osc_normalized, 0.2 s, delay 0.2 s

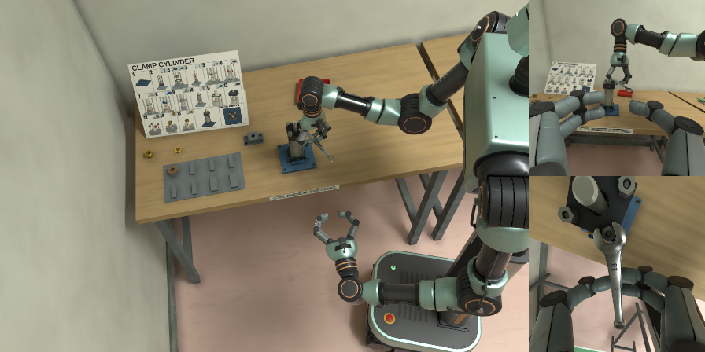R 524 -197 1030, -4 4 -100, -69 -73 0, 8, tips 0 -14 130, 12 11 130, -12 11 130. L 422 95 1080, 37 -92 11, -93 -37 0, 29, tips 0 24 129, 12 -23 131, -12 -23 131. Base. Camera 371 761 2317, 19 -52 -84, -97 -21 -9

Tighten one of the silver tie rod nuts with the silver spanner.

[-0.017, -0.034, 0.005, 0.009, 0.010, 0.176, 1.00, 0.000, 0.006, -0.001, 0.000, 0.006, 0.006, 0.000, 0.000, 0.000, 0.000, 0.000, 0.000, 0.000, 0.000, 0.000, 0.54, 0.000, 0.000, 0.000, 0.000, 0.000, 0.000, 0.000, 0.000, 0.000, 0.000, 0.000, 0.000]
